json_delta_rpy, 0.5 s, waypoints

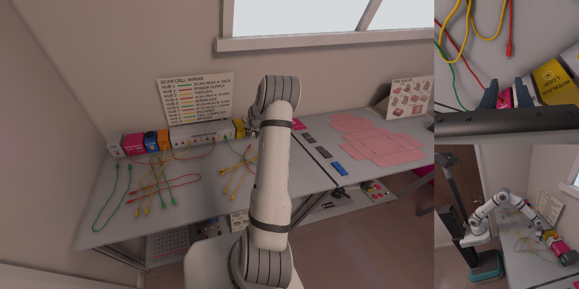R 667 -256 91, 27 -22 -94, 63 77 0, 28. Base. Camera 4 132 727, 70 -16 -70, -22 -97 0

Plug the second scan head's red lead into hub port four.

{"arm": {"position": {"x": -12.1, "y": 20.6, "z": -25.9}, "rotation": {"roll": 0.5, "pitch": 0.3, "yaw": -9.2}}}
